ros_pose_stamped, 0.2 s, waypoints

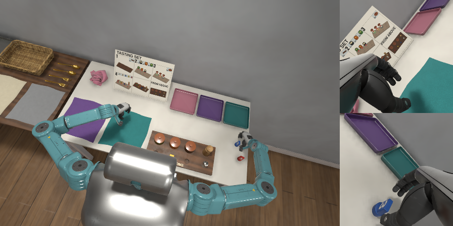R 486 -564 888, 0 0 -100, 100 7 0, 52, tips 15 13 125, 21 80 125, 4 80 125. L 467 217 982, 0 0 -100, -94 33 0, 41, tips 15 -19 124, 21 -74 125, 4 -75 125. Base. Camera -17 -52 2051, 46 0 -89, 18 -98 10
right_pose: {position: {x: 0.4856, y: -0.5639, z: 0.8876}, orientation: {x: -0.681, y: -0.732, z: 0.000, w: 0.000}}
right_gripper: {position: 0.0524}
right_thumb: {thumb_x: 0.0150, thumb_y: 0.0129, thumb_z: 0.1247}
right_index: {index_x: 0.0211, index_y: 0.0803, index_z: 0.1255}
right_middle: {middle_x: 0.0045, middle_y: 0.0803, middle_z: 0.1251}
left_pose: {position: {x: 0.4672, y: 0.2170, z: 0.9823}, orientation: {x: -0.577, y: 0.817, z: 0.000, w: 0.002}}
left_gripper: {position: 0.0406}
left_thumb: {thumb_x: 0.0152, thumb_y: -0.0188, thumb_z: 0.1244}
left_index: {index_x: 0.0213, index_y: -0.0741, index_z: 0.1254}
left_middle: {middle_x: 0.0041, middle_y: -0.0748, middle_z: 0.1248}
base: {forward: 0.0000, left: 0.0000, turn_left: 0.000}

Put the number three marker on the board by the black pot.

right_pose: {position: {x: 0.4858, y: -0.5625, z: 0.8709}, orientation: {x: -0.699, y: -0.715, z: 0.001, w: 0.000}}
right_gripper: {position: 0.0495}
right_thumb: {thumb_x: 0.0149, thumb_y: 0.0149, thumb_z: 0.1246}
right_index: {index_x: 0.0212, index_y: 0.0790, index_z: 0.1255}
right_middle: {middle_x: 0.0045, middle_y: 0.0791, middle_z: 0.1251}
left_pose: {position: {x: 0.4673, y: 0.2168, z: 0.9820}, orientation: {x: -0.577, y: 0.817, z: 0.000, w: 0.002}}
left_gripper: {position: 0.0402}
left_thumb: {thumb_x: 0.0155, thumb_y: -0.0189, thumb_z: 0.1244}
left_index: {index_x: 0.0214, index_y: -0.0749, index_z: 0.1254}
left_middle: {middle_x: 0.0041, middle_y: -0.0753, middle_z: 0.1249}
